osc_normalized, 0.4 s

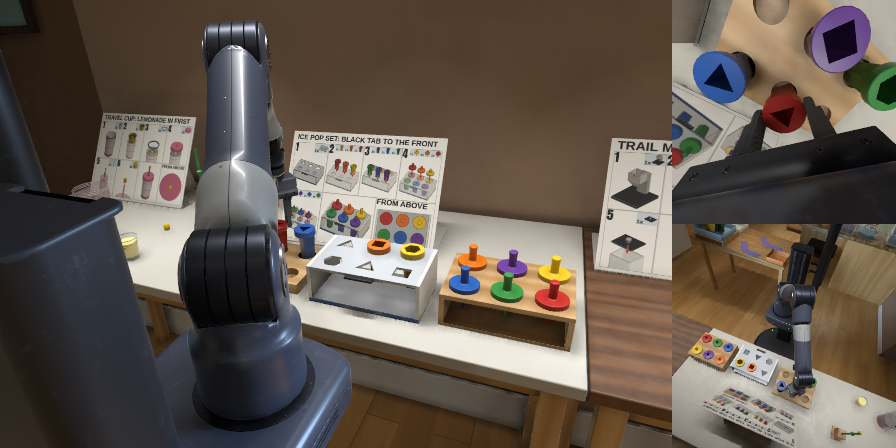R 559 267 97, 0 0 -100, -77 64 0, 51. Base. Camera -326 -326 596, 81 39 -43, 41 -91 -6

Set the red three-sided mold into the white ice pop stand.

[-0.011, -0.078, 0.435, -0.002, 0.000, -0.286, 0.30, 0.000, 0.000, 0.000]
